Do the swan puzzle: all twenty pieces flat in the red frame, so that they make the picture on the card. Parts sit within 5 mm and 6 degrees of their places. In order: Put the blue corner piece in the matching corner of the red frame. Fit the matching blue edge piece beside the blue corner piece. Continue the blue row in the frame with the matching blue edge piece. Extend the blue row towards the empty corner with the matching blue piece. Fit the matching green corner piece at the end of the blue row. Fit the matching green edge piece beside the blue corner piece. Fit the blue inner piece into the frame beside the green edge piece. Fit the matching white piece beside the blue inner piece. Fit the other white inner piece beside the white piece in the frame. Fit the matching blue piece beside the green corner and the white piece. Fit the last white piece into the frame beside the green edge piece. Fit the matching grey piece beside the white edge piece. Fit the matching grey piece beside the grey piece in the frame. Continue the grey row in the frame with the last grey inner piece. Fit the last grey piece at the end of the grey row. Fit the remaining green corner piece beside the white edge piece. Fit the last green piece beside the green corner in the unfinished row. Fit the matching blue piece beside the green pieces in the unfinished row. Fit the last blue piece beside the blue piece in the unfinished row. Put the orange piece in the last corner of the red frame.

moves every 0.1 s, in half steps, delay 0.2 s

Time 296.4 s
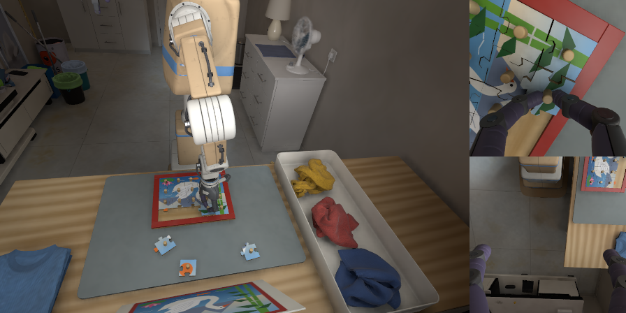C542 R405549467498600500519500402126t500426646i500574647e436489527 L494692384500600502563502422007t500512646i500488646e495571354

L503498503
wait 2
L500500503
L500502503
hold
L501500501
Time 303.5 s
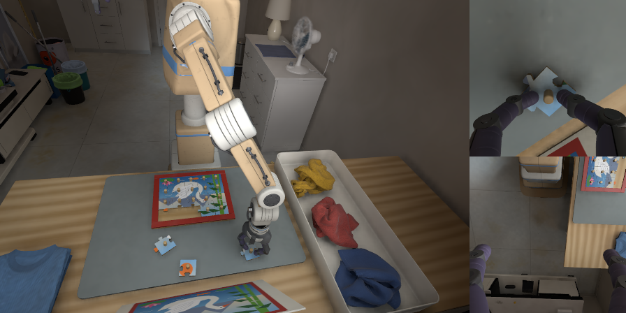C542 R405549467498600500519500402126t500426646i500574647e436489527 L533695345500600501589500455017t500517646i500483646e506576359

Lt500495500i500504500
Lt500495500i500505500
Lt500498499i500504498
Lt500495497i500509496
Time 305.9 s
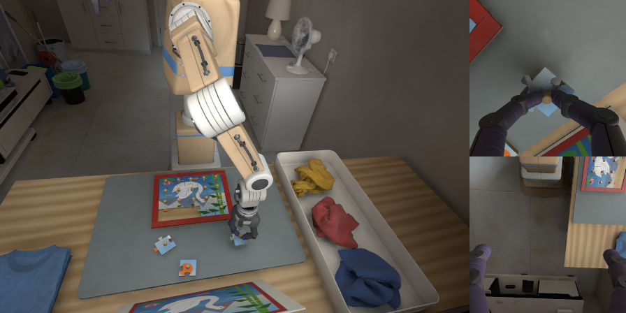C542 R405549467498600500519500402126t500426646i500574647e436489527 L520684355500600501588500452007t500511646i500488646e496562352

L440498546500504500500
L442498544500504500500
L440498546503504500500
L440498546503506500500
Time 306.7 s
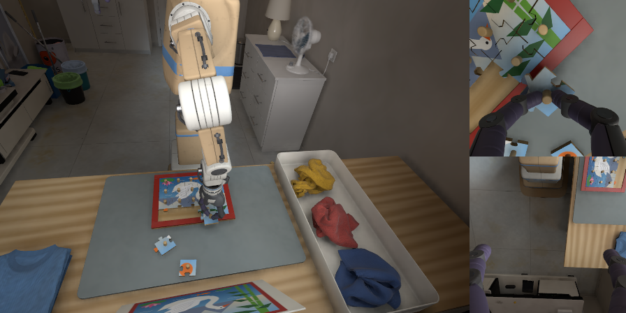C542 R405549467498600500519500402126t500426646i500574647e436489527 L494684373501600501585500447007t500511646i500488646e492561351

L452498535500504500500
L467498524
L483502517
L493504510
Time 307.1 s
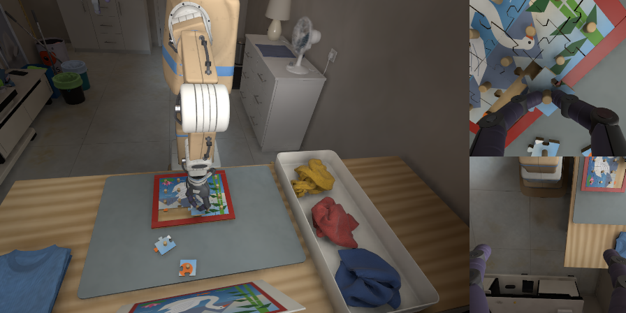C542 R405549467498600500519500402126t500426646i500574647e436489527 L483684380501600501583500444007t500511646i500488646e492564351

L499506504
L501510501
L501512501
L501512501
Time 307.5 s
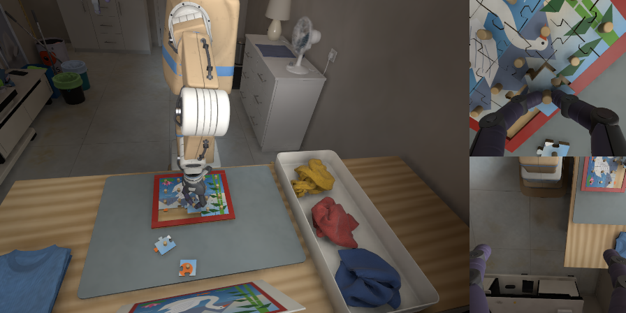C542 R405549467498600500519500402126t500426646i500574647e436489527 L482685382501600501583500444007t500511646i500488646e492566352

L500510503
L500510503
L501508501
L501504501
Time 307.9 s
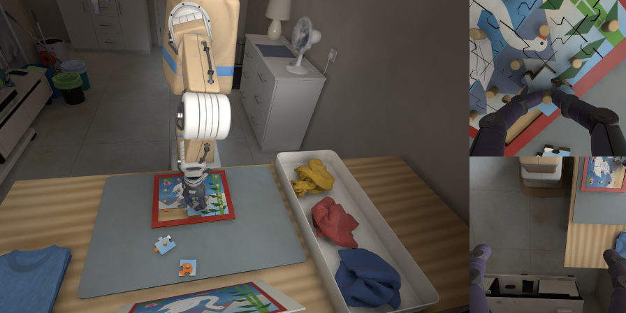C542 R405549467498600500519500402126t500426646i500574647e436489527 L481689382501600501583500444007t500511646i500488646e492569352

L503502503
hold
hold
hold
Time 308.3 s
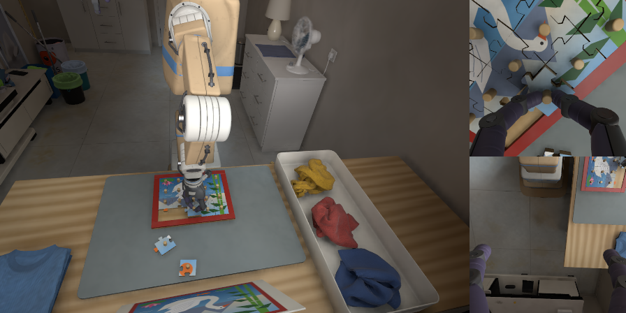C542 R405549467498600500519500402126t500426646i500574647e436489527 L482690382501600501583500444007t500511646i500488646e493570353

L500498503
L499500501499502501500
hold
hold
hold
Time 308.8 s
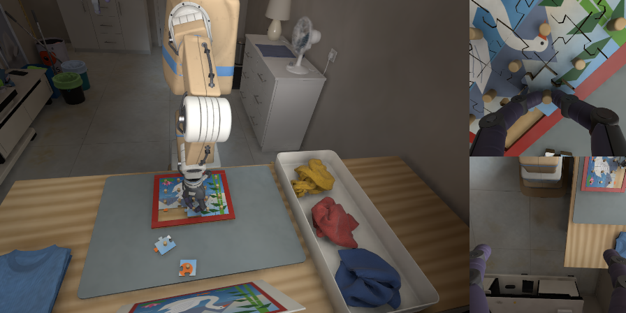C542 R405549467498600500519500402126t500426646i500574647e436489527 L481691382500600501582500443007t500511646i500488646e493571353

L503498503
L504498501500498500500
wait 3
L500498503e491500498
hold
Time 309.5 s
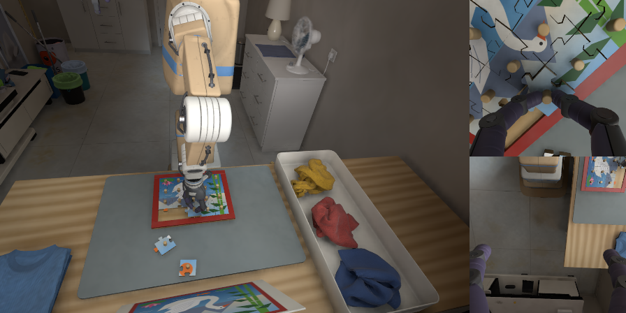C542 R405549467498600500519500402126t500426646i500574647e436489527 L482691382500600501583500444007t500511646i500488646e493571353

L500500503
L501500501
L501502501
L501502501
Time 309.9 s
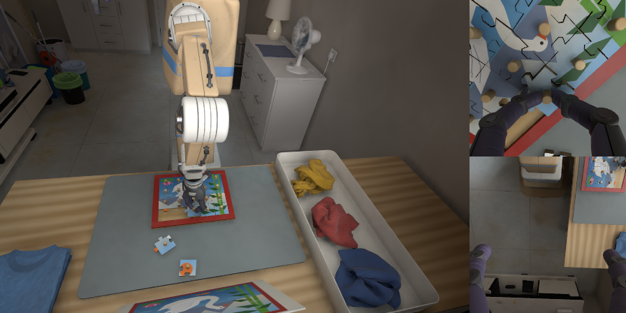C542 R405549467498600500519500402126t500426646i500574647e436489527 L481691382500600501583500444007t500511646i500488646e492571353

hold
hold
hold
L502498504
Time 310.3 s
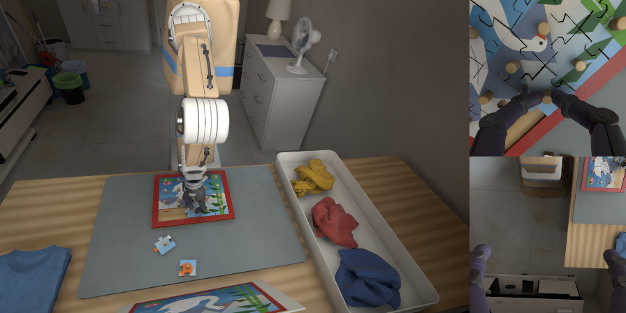C542 R405549467498600500519500402126t500426646i500574647e436489527 L481692382500600501583500444007t500511646i500488646e492571353

L502500504
L501502501
L501502501500502500500
hold
hold
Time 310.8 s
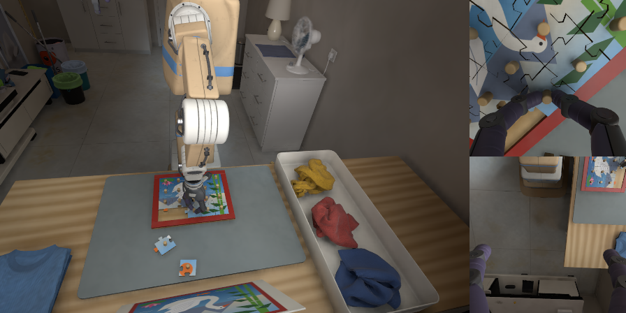C542 R405549467498600500519500402126t500426646i500574647e436489527 L482693382500600501583500444007t500511646i500488646e492572353

hold
Lt500496498i500506498
Lt500500501i500501500
Lt500502500i500498500
Lt500504500i500496500
Lt500511500i500491500
Lt500510500i500491500
Lt500506500i500494500
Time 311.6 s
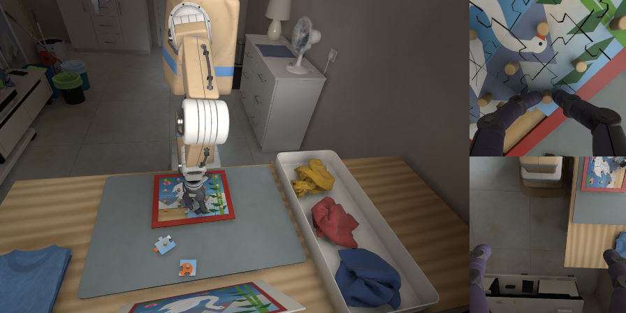C542 R405549467498600500519500402126t500426646i500574647e436489527 L482693382500600501582500443017t500517646i500483646e492572353

Li500498500
hold
L501494501
L501488501
L503480503
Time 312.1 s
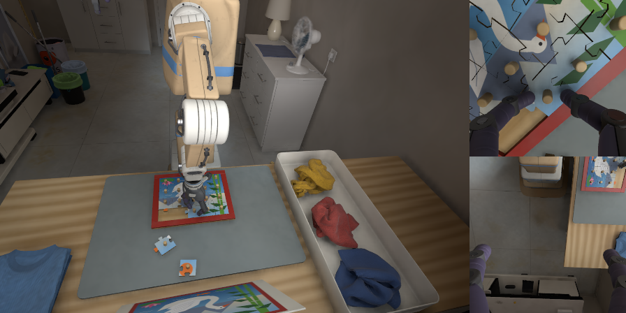C542 R405549467498600500519500402126t500426646i500574647e436489527 L482693382500600501582500443028t500523646i500478646e492572353

L502474504
L501468501
L500470503
L501476501
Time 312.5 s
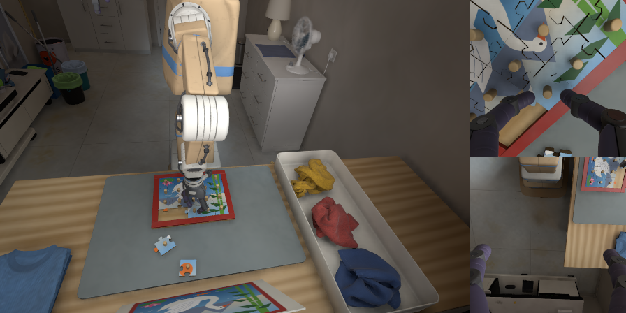C542 R405549467498600500519500402126t500426646i500574647e436489527 L482688382500600501582500443028t500523646i500478646e492568352

L501484501
hold
L502496504
hold
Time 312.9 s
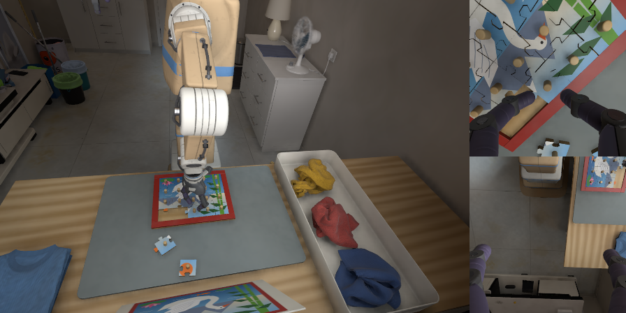C542 R405549467498600500519500402126t500426646i500574647e436489527 L482685382500600501582500443028t500523646i500478646e491565351

hold
L498498496500496500500
L492496488500492500500
L481496473500486500500
L474498460500480500500
L469498451500476500500
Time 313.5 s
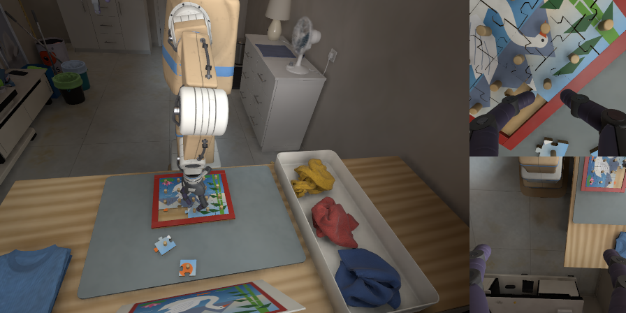C542 R405549467498600500519500402126t500426646i500574647e436489527 L480685380500600501585500447028t500523646i500478646e491564351

L464498441500472500500
L463496440499472499500
L461496438499470499500
L461496441500470500500
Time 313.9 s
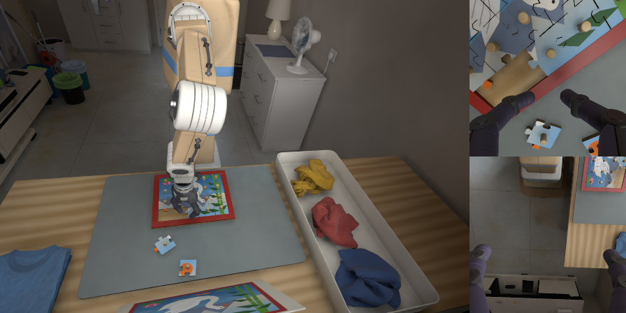C542 R405549467498600500519500402126t500426646i500574647e436489527 L473685368500600501593500463028t500523646i500478646e489562350

L463496443500472500500
L466498445500474500500
L471498455499478501500
L480500469499484501500
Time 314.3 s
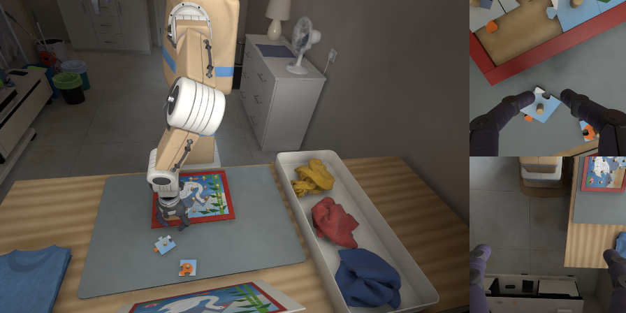C542 R405549467498600500519500402126t500426646i500574647e436489527 L464685355500600501599500483028t500523646i500478646e488563350

L488504481499490499500
L495510493
L499516501
L501518501499500501500
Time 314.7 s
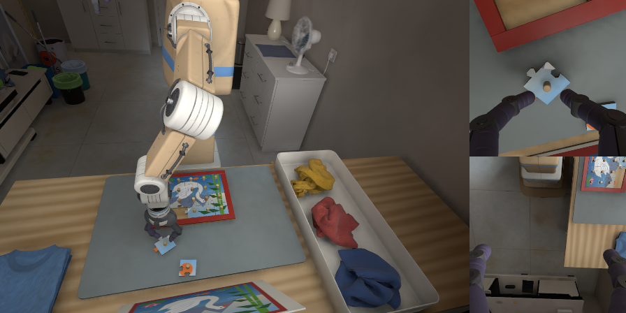C542 R405549467498600500519500402126t500426646i500574647e436489527 L460686349501600501600500494028t500523646i500478646e487566351

L503520503
L501520501
L501518501
L501512501
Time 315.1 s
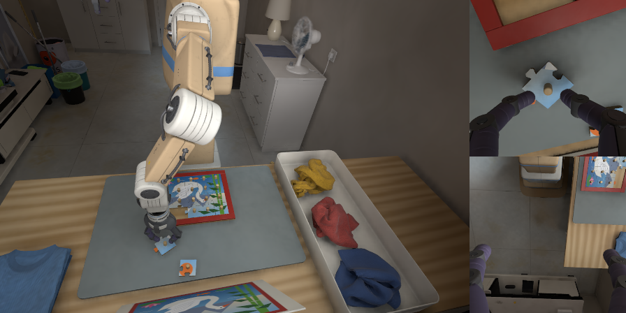C542 R405549467498600500519500402126t500426646i500574647e436489527 L460691349500600501600500494028t500523646i500478646e486571352

L500508503
hold
L501498501
hold
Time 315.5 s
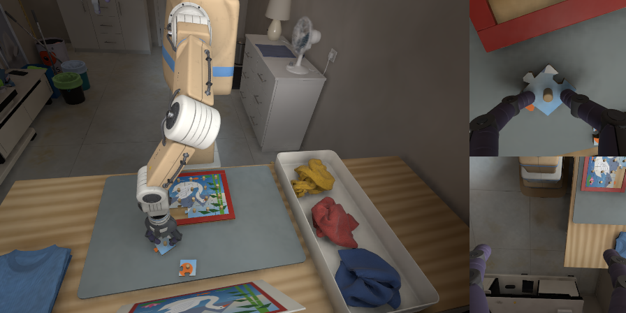C542 R405549467498600500519500402126t500426646i500574647e436489527 L460694349500600501600500494028t500523646i500478646e486573352

hold
L501498501
L501500501t500495500i500505500
hold
L502498504t500495500
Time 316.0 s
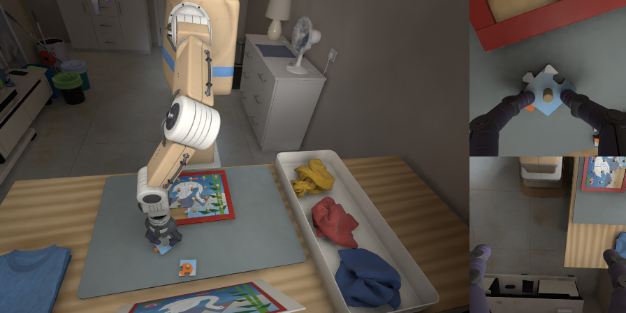C542 R405549467498600500519500402126t500426646i500574647e436489527 L460694349500600501600500494026t500522646i500478646e486573352

Lt500495500i500505500
Lt500495500i500505500
Lt500495500
Lt500495500i500505500
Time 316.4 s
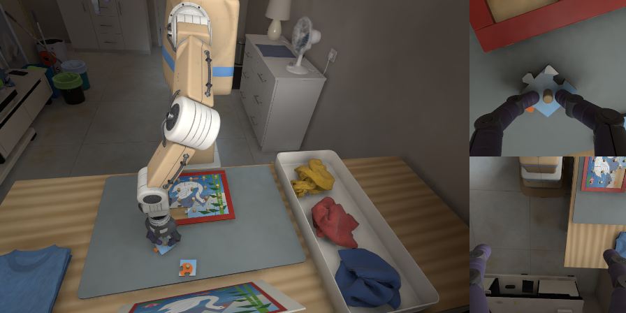C542 R405549467498600500519500402126t500426646i500574647e436489527 L460695349500600501600500494013t500515646i500485646e486573353

Lt500495500i500505500
Lt500498499i500502499
Lt500495497i500507496
Lt500492496i500512494
Li500513494
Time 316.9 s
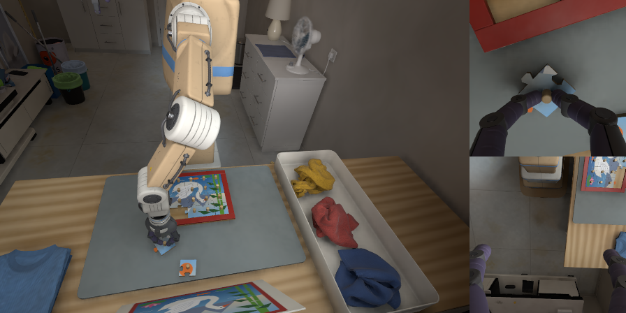C542 R405549467498600500519500402126t500426646i500574647e436489527 L460695349500600501600500494008t500512646i500487647e486573353

Li500512495
hold
hold
L501486501t500492497
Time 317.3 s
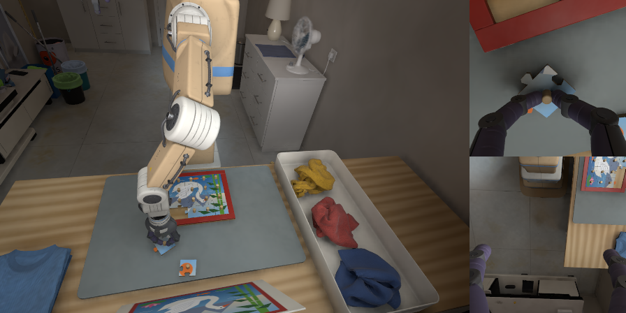C542 R405549467498600500519500402126t500426646i500574647e436489527 L460695349500600501600500494007t500511646i500487646e486573353

L501474501
L501462501
L502456504
L505458510500504500500
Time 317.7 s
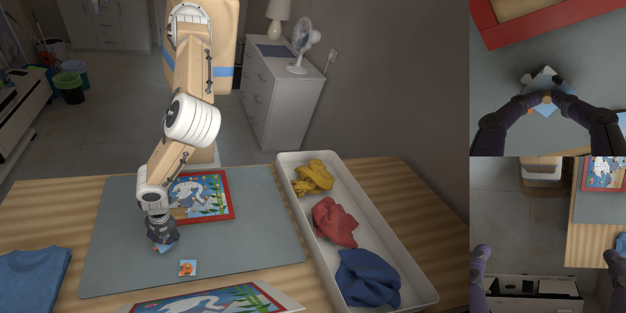C542 R405549467498600500519500402126t500426646i500574647e436489527 L460691349500600501600500494007t500511646i500487646e486570351

L507468519500508500500
L510480533500516500500
L513490549500524500500
L519496563500530500500
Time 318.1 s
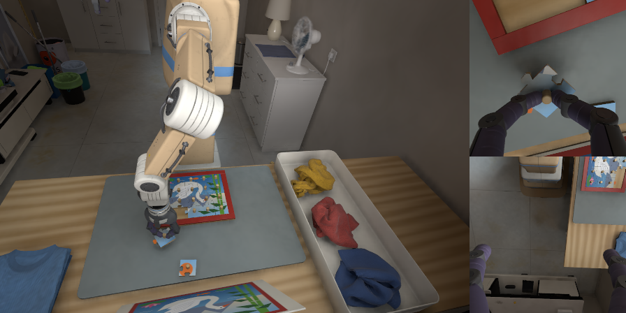C542 R405549467498600500519500402126t500426646i500574647e436489527 L461684352500600500599500488007t500511646i500487646e487563350

L521498570500534500500
L523498577503538500500
L520498574501536501500
L519498568500532500500
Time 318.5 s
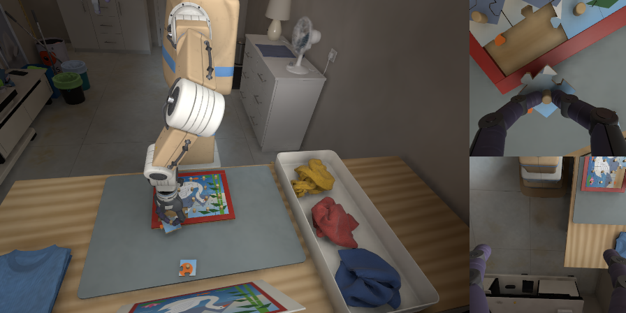C542 R405549467498600500519500402126t500426646i500574647e436489527 L465684366500600501593500464007t500511646i500487646e488563350

L517498559500528500500
L511498545500520500500
L509502529500512500500
L505504512500506500500
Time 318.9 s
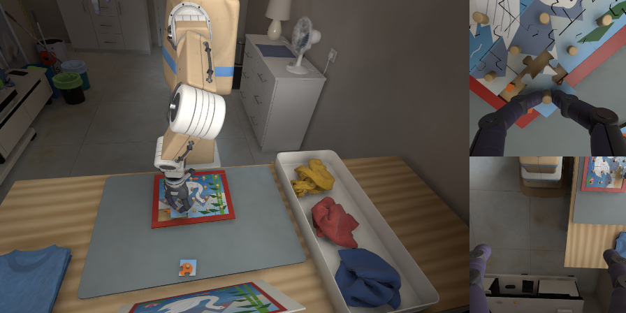C542 R405549467498600500519500402126t500426646i500574647e436489527 L468684378500600501584500446007t500511646i500487646e489566351

L503508505
L500510503
L500510503
L501510501
